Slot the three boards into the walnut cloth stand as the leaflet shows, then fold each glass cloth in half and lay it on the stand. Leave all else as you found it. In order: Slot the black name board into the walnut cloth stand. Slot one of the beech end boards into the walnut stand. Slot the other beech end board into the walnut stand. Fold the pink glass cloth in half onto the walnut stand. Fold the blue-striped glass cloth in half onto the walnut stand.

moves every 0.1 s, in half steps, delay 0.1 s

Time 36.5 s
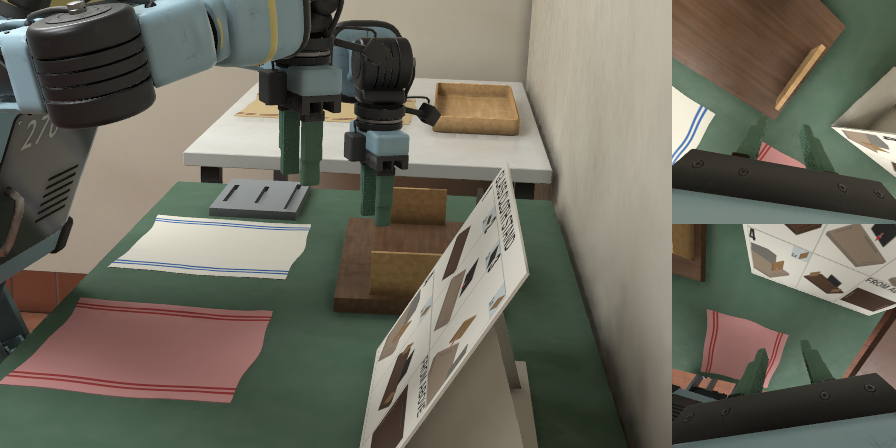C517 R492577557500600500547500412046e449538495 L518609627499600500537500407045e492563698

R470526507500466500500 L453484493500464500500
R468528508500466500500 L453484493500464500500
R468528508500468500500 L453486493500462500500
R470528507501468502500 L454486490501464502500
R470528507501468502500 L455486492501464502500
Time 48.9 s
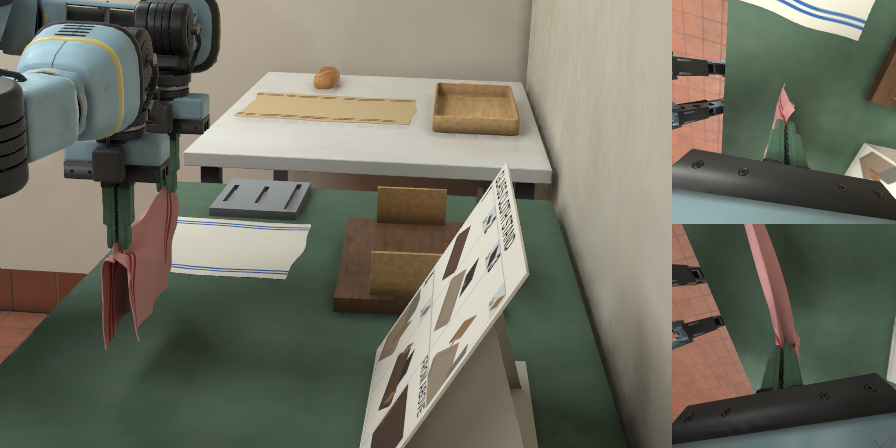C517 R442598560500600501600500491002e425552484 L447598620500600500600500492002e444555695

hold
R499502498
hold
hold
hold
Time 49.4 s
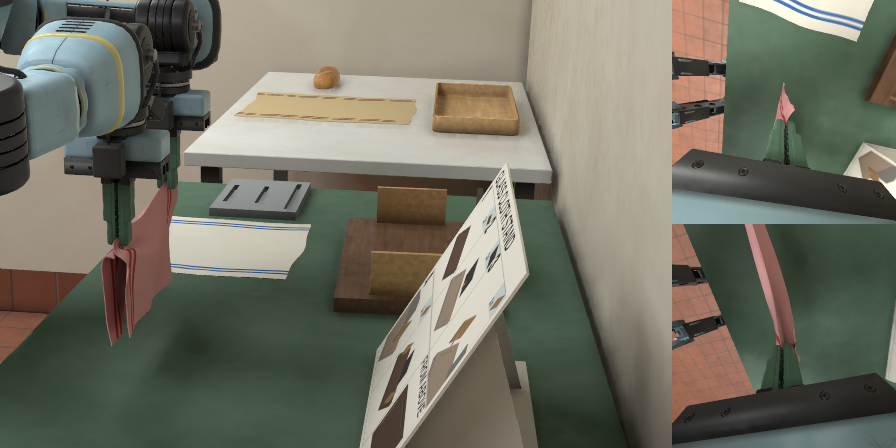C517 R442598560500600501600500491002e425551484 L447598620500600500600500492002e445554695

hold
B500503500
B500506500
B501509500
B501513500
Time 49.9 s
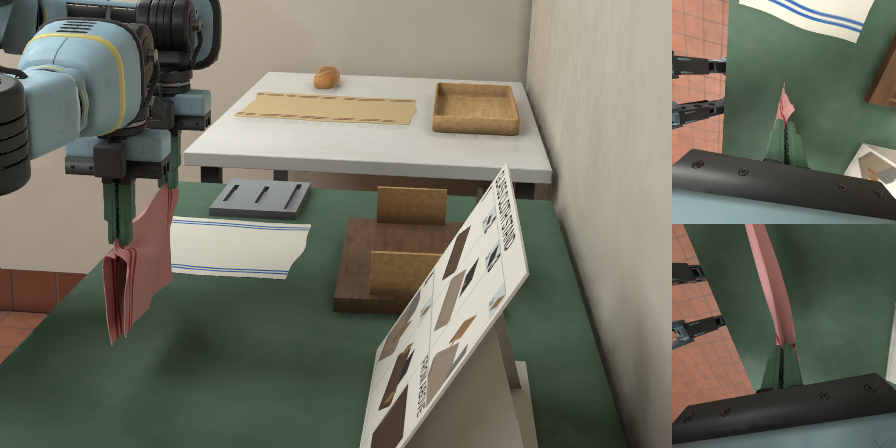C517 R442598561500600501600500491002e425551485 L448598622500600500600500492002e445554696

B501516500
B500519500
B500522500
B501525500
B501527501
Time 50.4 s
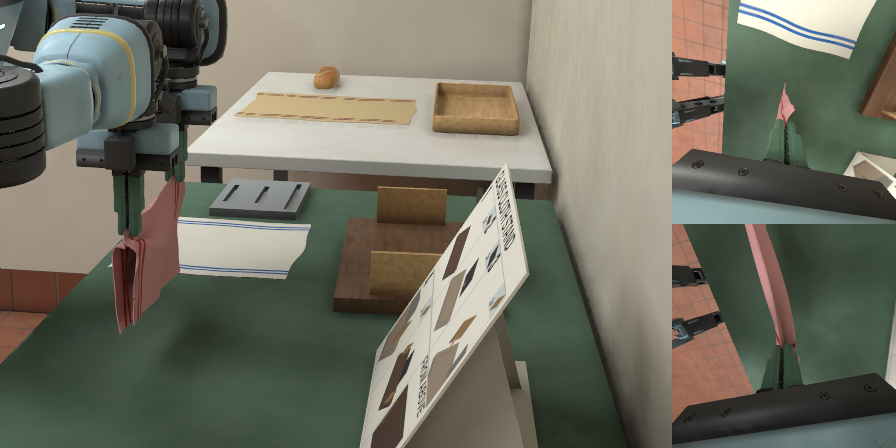C517 R443598571500600501600500491002e426551494 L449598631500600500600500492002e446554705

B501529501
B501532500
L498500501 B502534500
B502535500
B501537500
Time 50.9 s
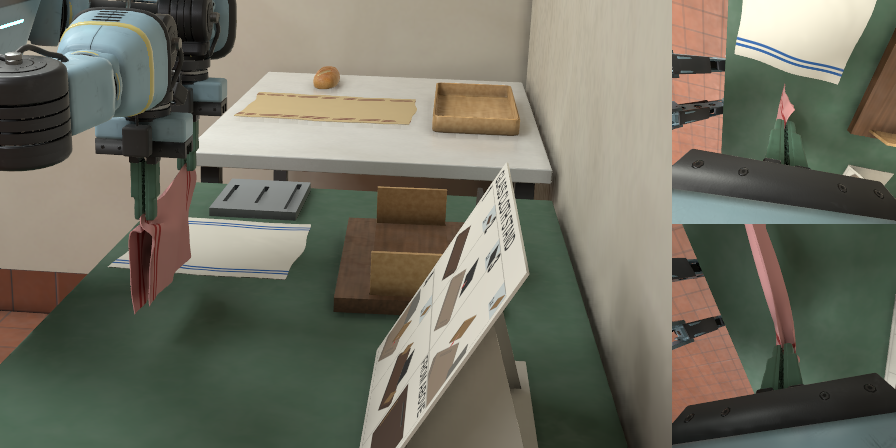C517 R445598588500600501600500492002e428551511 L451598648500600500600500492002e448554721

B501538500
B501539501
B501539501
B501540500
B502539500
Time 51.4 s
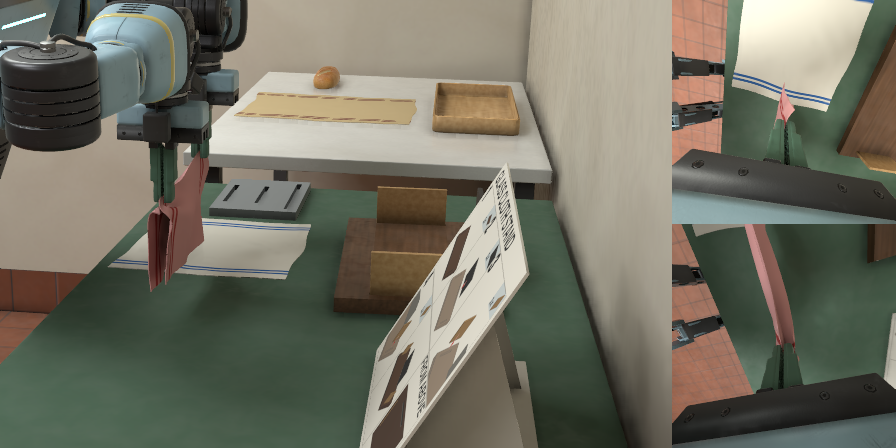C517 R448598609500600501600500492002e431551531 L453598669500600500600500493002e450554742

B502539500
B501539501
B501538501
B501536500
B501535500
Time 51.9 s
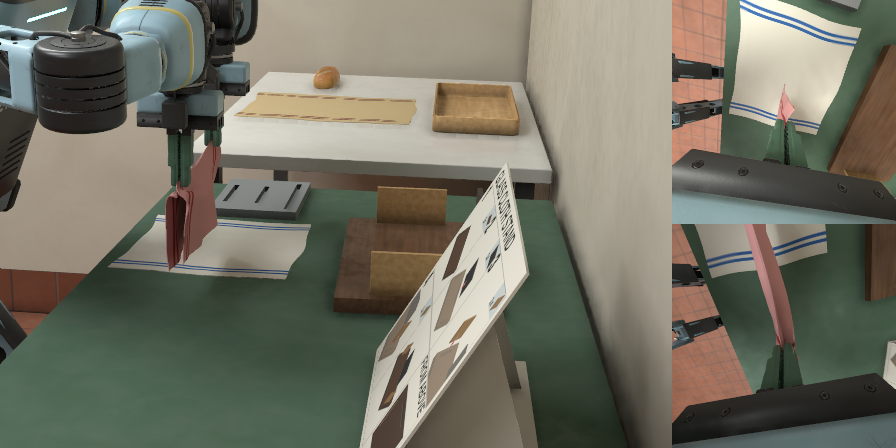C517 R450598630500600501600500492002e434551552 L456598690500600500600500493002e452554763

B501533500
B502531500
B501529500
B501527501
B501524501
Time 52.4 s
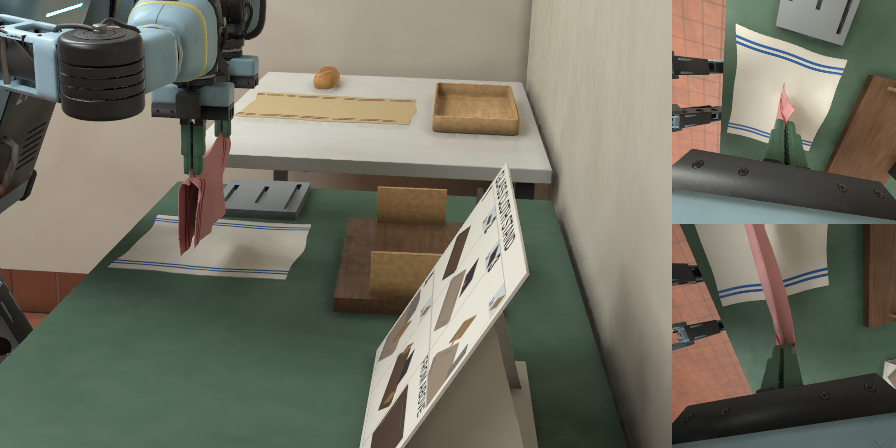C517 R453598646500600501600500492002e436551569 L458598707500600500600500493002e455554780

B501521500
B500518500
B500515500
B501511500
B501508500
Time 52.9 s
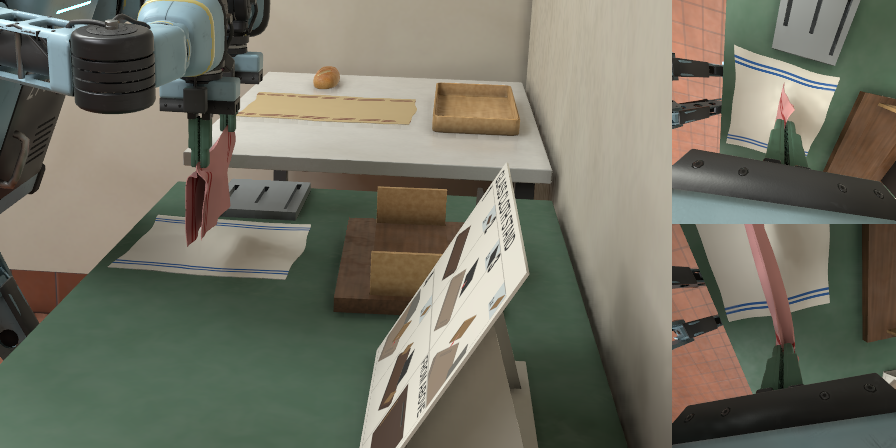C517 R454598657500600501600500492002e437551580 L459598717500600500600500493002e456554791

B500505500
hold
hold
hold
hold
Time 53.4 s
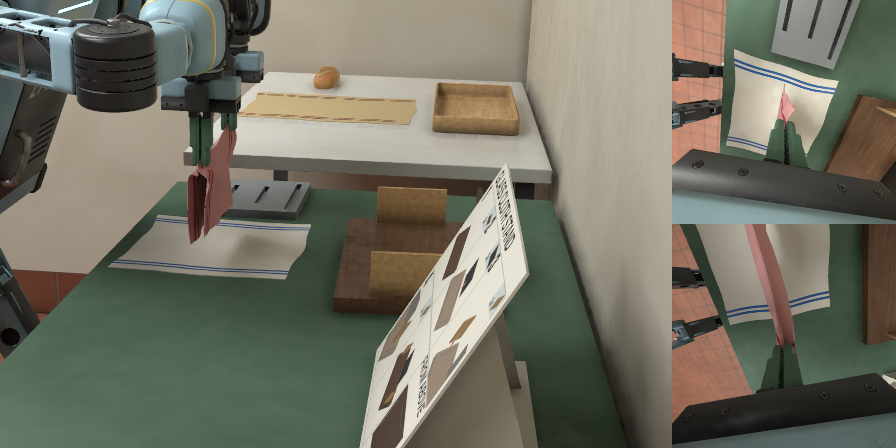C517 R454598658500600501600500492002e437551583 L459598719500600500600500493002e456554794

hold
hold
hold
R500500500 L500500500
hold
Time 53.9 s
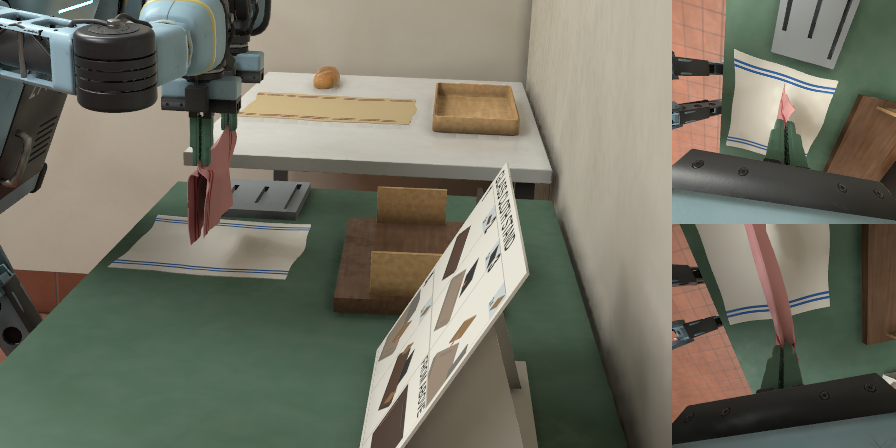C517 R454598658500600501600500492002e437551583 L459598719500600500600500493002e456554794

hold
hold
hold
hold
hold
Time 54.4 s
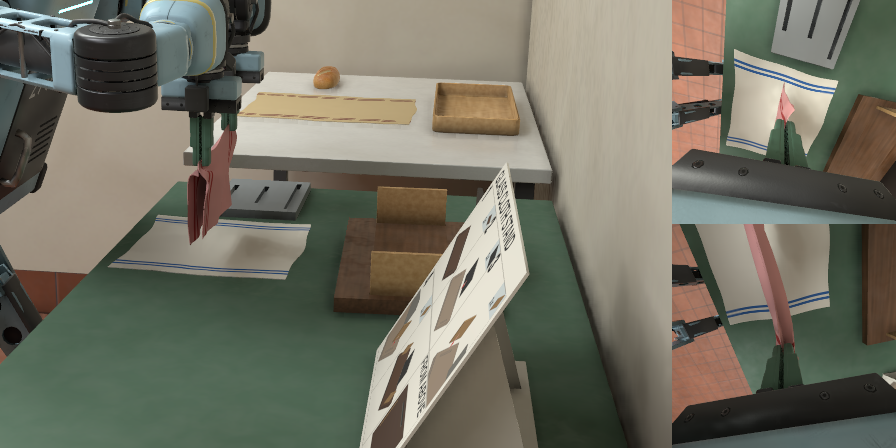C517 R454598658500600501600500492002e437551583 L459598719500600500600500493002e456554794

hold
hold
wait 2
R528502494499500494500 L527500495499500494500
R558502490500500487500 L558502490498500488500
R585504485500500482500 L583504486500500482500
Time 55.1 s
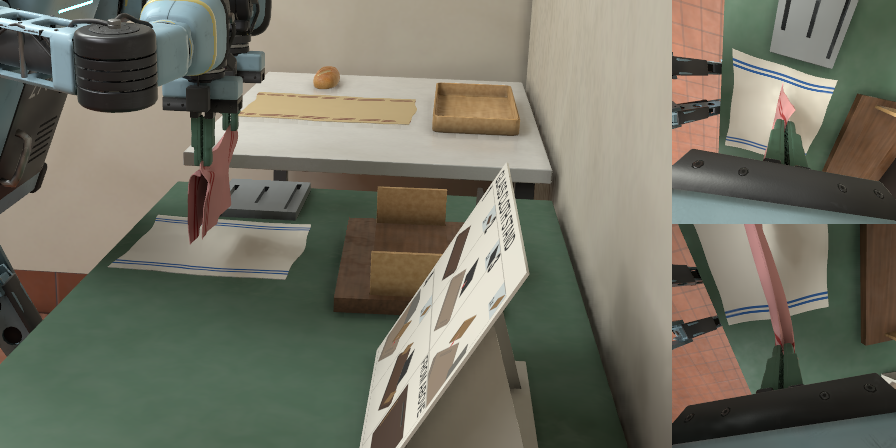C517 R456598658502600500600498492002e437551583 L461598718502600500600498493002e456554793

R602504482498498479500 L600502483499500478500
R611504482496498475500 L608502481498498474500
R611504482498500474500e507494510 L608502481498498474500e509492479
R611504482498500474500 L608502481498500474500e510492477
R611502482498498474500 L610500481498500474500e509496475
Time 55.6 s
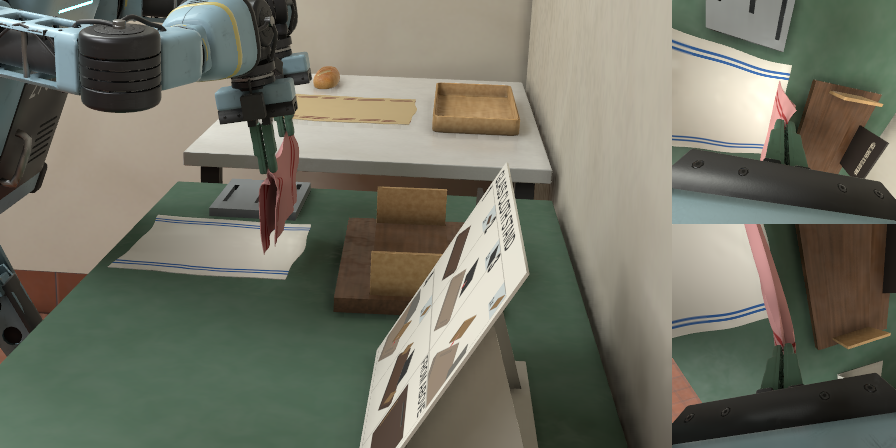C517 R482599654521598499598479493002e439551584 L487599714521598499598479494002e458554788

R611500484498498474500 L610500481498500474500e509500470
R613500483498498474500 L610500481498500474500e510500468
R611502484498500474500 L608500481498498474500e511502465
R611502482499500473500 L608498481498498474500e510504463
R611500484499498473500 L610498481497500472500e510504459
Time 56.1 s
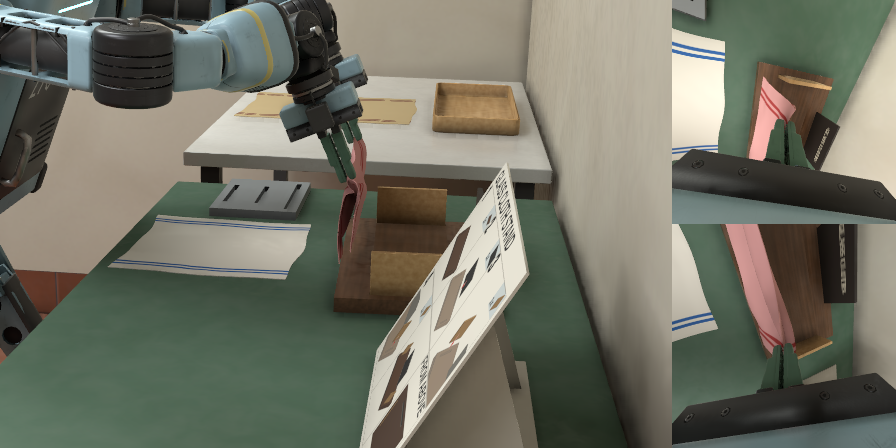C517 R512600649542591497591458494002e442552589 L516600710541591498591459495002e461553780

R611500484498498474500 L609500479498500474500e508504455
R610500485498498474500 L607498480498500474500
R605504485498500474500 L603500482498500474500
R586518486499500478500 L585516485497500477500
R557536492500498482500 L557536488498500483500
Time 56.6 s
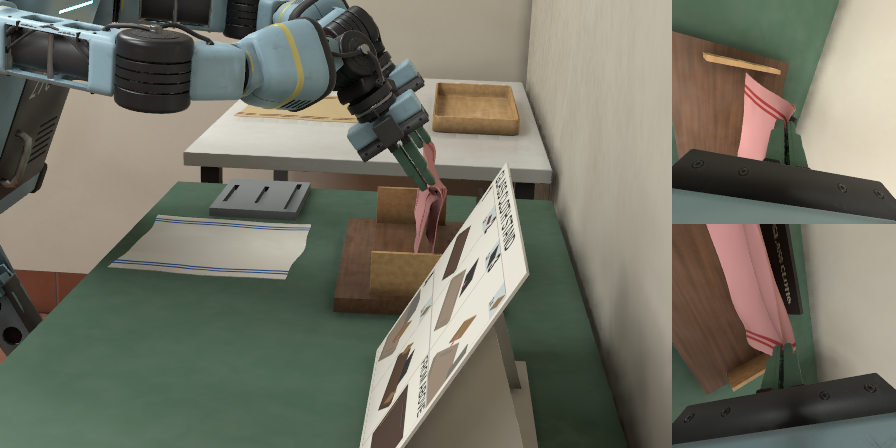C517 R541600645561579496579439496002e447555599 L544600706561579497579439496002e464555767

R521552498 L520554494
R490560503500500496500 L487560498500500496500
R463558504e486524478 L464560501
R450554504 L452554503
R445548502 L446550504e493522533
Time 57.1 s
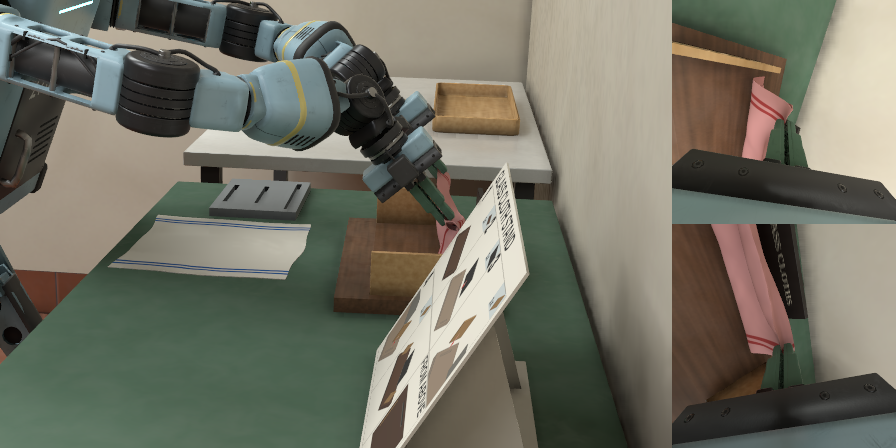C517 R545614644567575496574433496002e446562601 L548614704567575497574433496002e463563764

R439550505 L440550502e492522532
R441544504 L441546504e489524531
R441542504 L441544504498500501500e487526527
R441546504 L441548504e487526523
R441544504 L443546503
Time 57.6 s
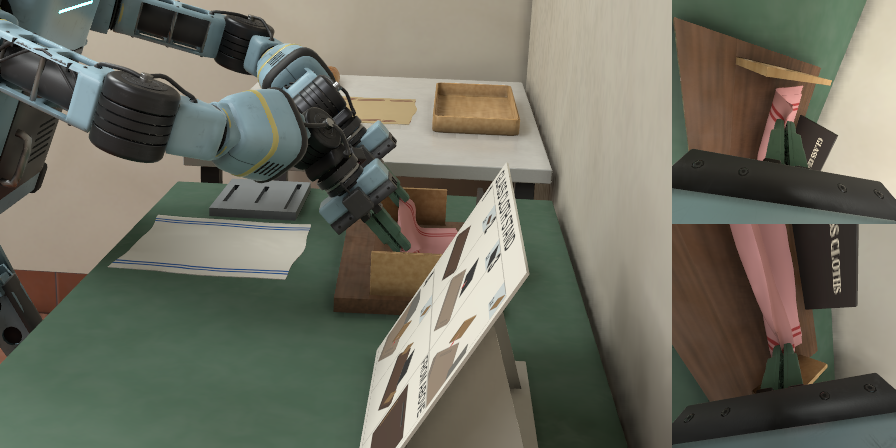C517 R529626645567574496574433496002e440569592 L532626705567574496574433496002e460569772

R449538502 L449540502
R461530503 L461530503
R479516502 L479516502
L492506502
hold
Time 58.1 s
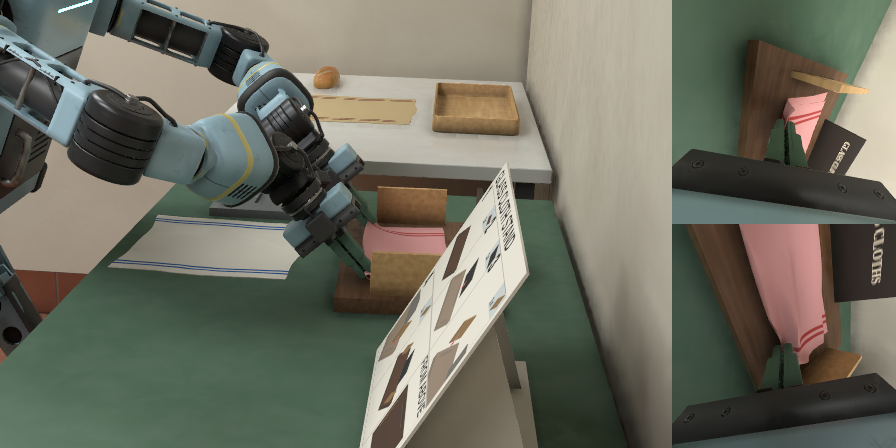C517 R518634645567574496574433496002e436574588 L521635706567574496574433496002e457575776

hold
hold
R500500500500500500522 L504494498500500500521
R502494499 L504488500
hold
R494500501 L498494501
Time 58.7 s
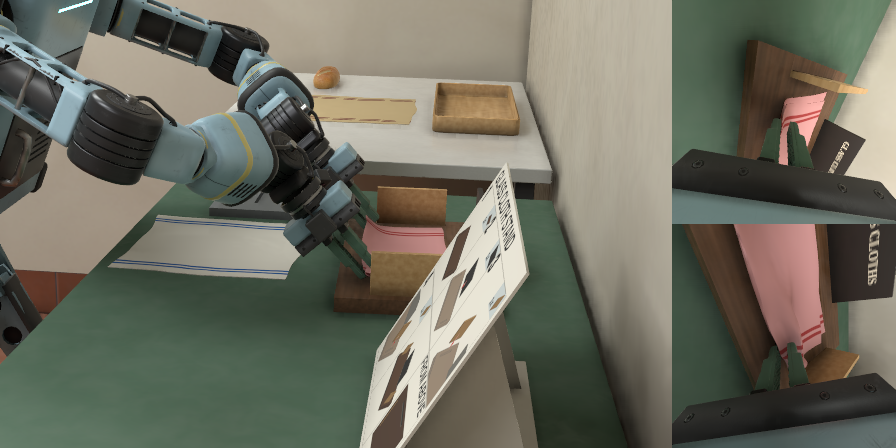C517 R519633645568573497573432496018e436573588 L521634706567574496574433496018e457574776

R482488500 L487480500
R471468502 L476460501
R473442501 L471444502
R474432502499500503500e499462480 L471434502
R477418503e501454481 L475422504501500502500
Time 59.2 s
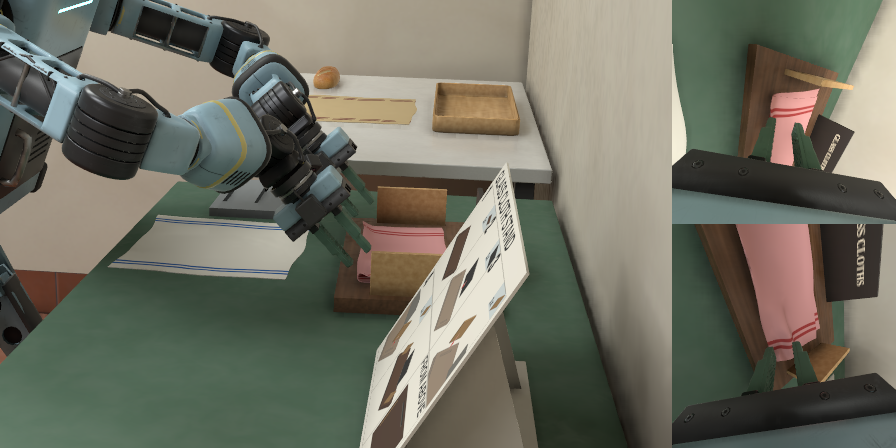C517 R514626645567574496574432496024e434571584 L517626706567574496574433496023e457572779

R472414508501500506522e503454485 L472416508501500506522e508450516
R451436519502500517500e505462493 L453436518502500517500
R428466531503502528500e510474506 L433468531503502528500
R417498539502502533500e514488513 L422500537504502534500
R416516542503502535500 L421518539504502537500
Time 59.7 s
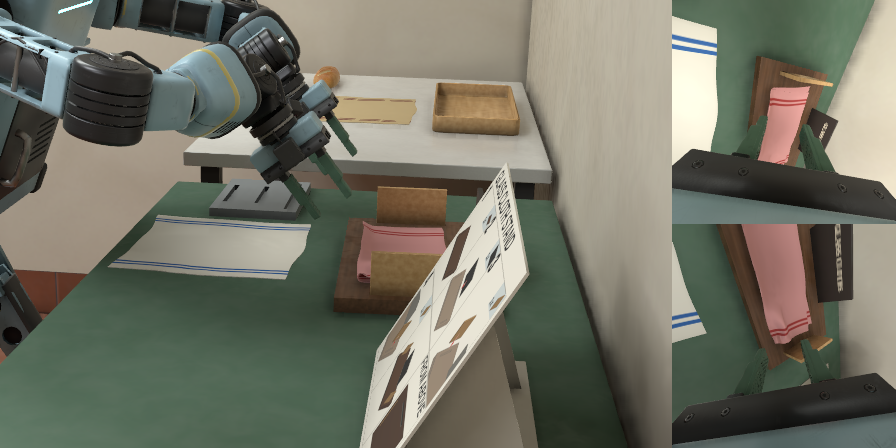C517 R502609649558581497581441495046e435560582 L505609710558581496581442495045e458562786

R415526540502502538500 L420528538504502537500
R417526539504504537500 L422528537504502537500
R413528541504502537500 L420530538504502537500
R413528541504502537500 L420530538504502537500
R413530541504502537500 L419532539504502537500
